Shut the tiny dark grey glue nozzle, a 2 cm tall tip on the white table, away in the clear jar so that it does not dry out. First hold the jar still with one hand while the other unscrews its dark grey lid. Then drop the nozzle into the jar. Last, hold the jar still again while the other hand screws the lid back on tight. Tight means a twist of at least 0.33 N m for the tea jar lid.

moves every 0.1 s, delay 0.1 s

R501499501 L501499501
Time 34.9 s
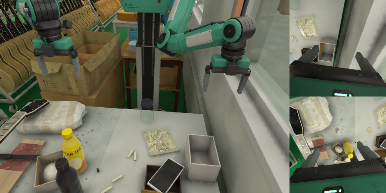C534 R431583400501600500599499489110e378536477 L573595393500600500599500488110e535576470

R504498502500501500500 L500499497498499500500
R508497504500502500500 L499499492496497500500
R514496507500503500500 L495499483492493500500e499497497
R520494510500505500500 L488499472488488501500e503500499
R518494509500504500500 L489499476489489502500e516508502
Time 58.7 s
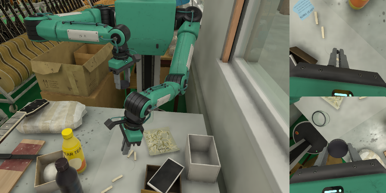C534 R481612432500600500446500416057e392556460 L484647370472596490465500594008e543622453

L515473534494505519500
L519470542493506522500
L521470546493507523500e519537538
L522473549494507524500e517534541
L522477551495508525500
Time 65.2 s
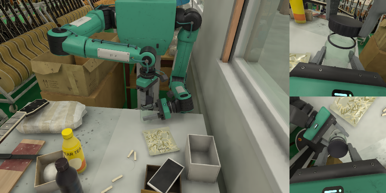C534 R508634433500600500446500416057e417567448 L501653432403524493492500600066e558663527

R500503501
R500501501
hold
hold
R500502501
R500505501500501500500
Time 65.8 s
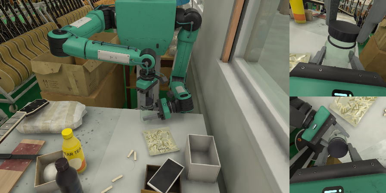C534 R508636433500600500446500416057e417569448 L501653432403524493492500600066e558663527

R500504501500503500500
R500501501500507500500
R500501501499516500500
R500501501499525500500
R500501501499534500500
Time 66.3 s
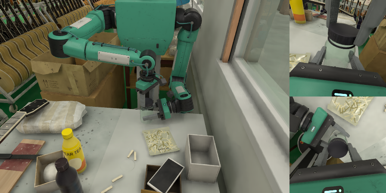C534 R508637433500600501436501423057e417570448 L501653432403523493493501600066e558663527

R500501501499541500500e500501500
R500501501499548500500
R500501501499552500500
R500501501499554500500
R500501501499554500500
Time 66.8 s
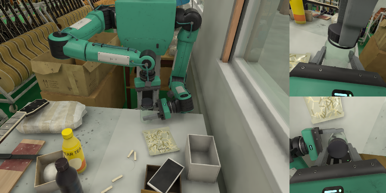C534 R508637433500600500401500490057e416572449 L501652432403523493493501600066e558663527

R501501501500554500500e502505500
R501501501500554500500
R501501502499554500500
R501501502499554500500
R501501501500554500500e502506500
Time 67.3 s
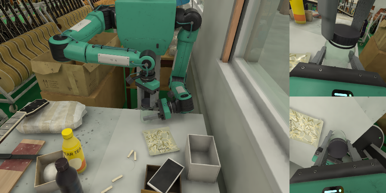C534 R508637433500600500437500578057e416575449 L501652432403523493493500600066e558663527

R501501501500554499500
R501501501499554499500
R501501501499554500500
R501501500500554500500e501507501
R501501500500554499500
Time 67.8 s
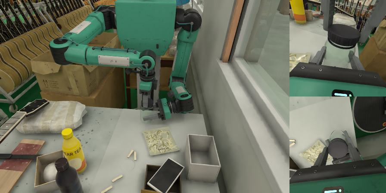C534 R508637433500600500521500598057e416579449 L501652432403523493492500600066e558663526

R501501500499554499500
R501501500499554500500
R501501500499555499500e499509502
R500501499499554499500
R500501499499549499500
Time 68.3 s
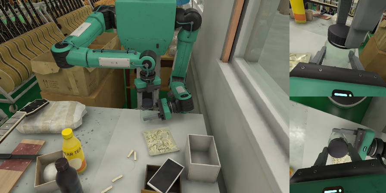C534 R508637433500600500596500527057e416583450 L501652432403523493492500600066e558663526

R500501499499543500500
R500501499499535500500e500505501
R500501499499528500500
R500501499499522500500
R499501499499517500500
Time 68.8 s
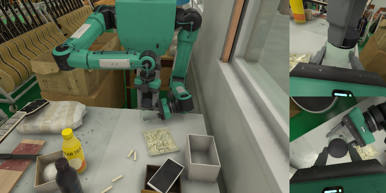C534 R508638433500600501591500458057e417586451 L501653432403524494493500600066e558663526

R499501500499513500500
R499501500499510500500
R499501499499507500500
hold
hold
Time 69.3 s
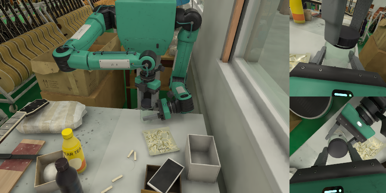C534 R508638433500600500582500442057e417587451 L501653432403524494494500600066e559663525

R500501499499503500523
hold
R500500501
hold
R500498501500501500503 L500499501500500500534
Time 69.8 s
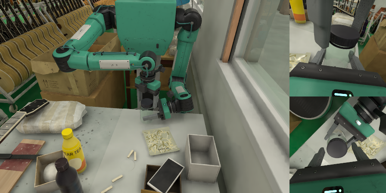C534 R508638433500600500580500440080e417588451 L501653432403524493492500600066e558663527

R500494501
R500489501500500500507
R500479501
R500471501500500500508 L501499501
R500467501 L505497501
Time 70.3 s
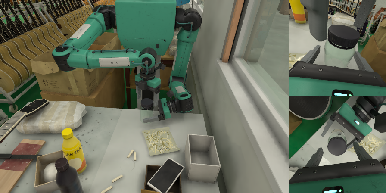C534 R508633433500600500580500440090e417585451 L501652432403524493492500600100e558663527

R500468501 L511493502500500500505
R500475501e501485497 L521487502
R500485501 L530483503500500500503
R500493501 L534480503
R500497501500500500505 L533481503
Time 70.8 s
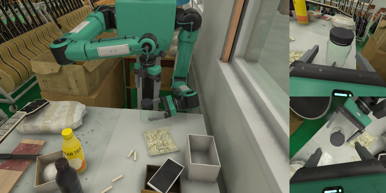C534 R508620433500600500580500440098e417578449 L510648432403524492492500600109e563664526

R500499501 L525485503
R500500501500500500497 L515490502
L506495502
hold
R499499501
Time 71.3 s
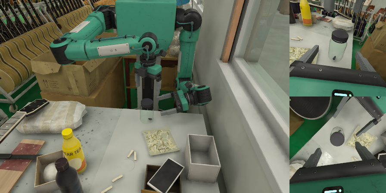C534 R508619433500600500580500440100e417578449 L521641433403524492492500600109e569664524

hold
hold
hold
R500499501
hold
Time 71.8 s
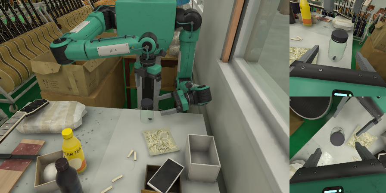C534 R508619433500600500580500440100e417578449 L521641433403524492492500600109e569664524

hold
hold
hold
hold
hold
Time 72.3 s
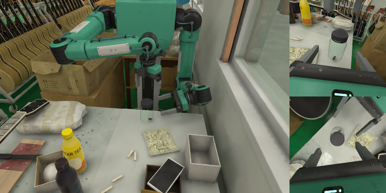C534 R508619433500600500580500440100e417578449 L521641433403524493492500600109e569664524

done
